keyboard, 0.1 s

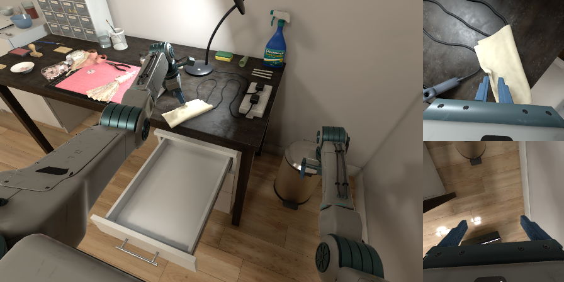R 394 702 472, 14 99 -7, 86 -16 -48, 110. L -124 564 782, 23 97 10, 16 6 -99, 18. Head 21 46. Camera 1371, 0 72 69, 100 0 0

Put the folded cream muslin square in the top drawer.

L> d1 r1 s2 e4 j1 z3
